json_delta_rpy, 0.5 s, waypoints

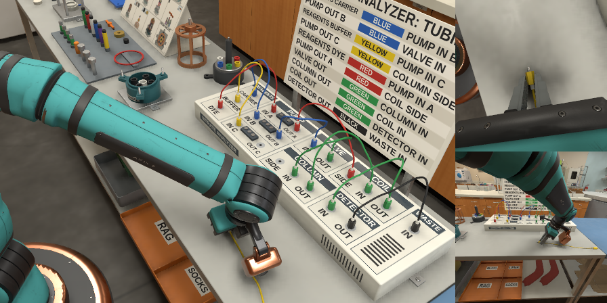R 503 -361 15, 11 45 -88, 97 -24 0, 14. Camera 105 -848 769, 48 59 -65, 78 -63 0

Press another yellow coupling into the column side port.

{"arm": {"position": {"x": 6.9, "y": 24.7, "z": 33.6}, "rotation": {"roll": -9.0, "pitch": 2.0, "yaw": 6.2}, "grip": 0.00}}
